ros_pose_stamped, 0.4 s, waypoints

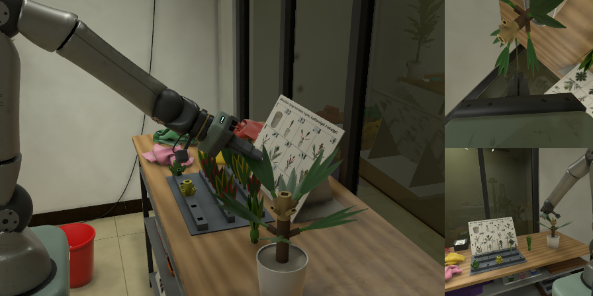R 567 -26 309, 81 -32 -49, -16 69 -71, 1. Base. Camera 229 -918 703, 26 89 -37, 96 -29 -2
pose: {position: {x: 0.5673, y: -0.0263, z: 0.3093}, orientation: {x: -0.247, y: 0.828, z: -0.309, w: 0.396}}
gripper: {position: 0.0013}
base: {forward: 0.0000, left: 0.0000, turn_left: 0.000}

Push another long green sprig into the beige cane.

pose: {position: {x: 0.5673, y: -0.0253, z: 0.3094}, orientation: {x: -0.248, y: 0.830, z: -0.308, w: 0.394}}
gripper: {position: 0.0263}
base: {forward: 0.0000, left: -0.0002, turn_left: 0.000}
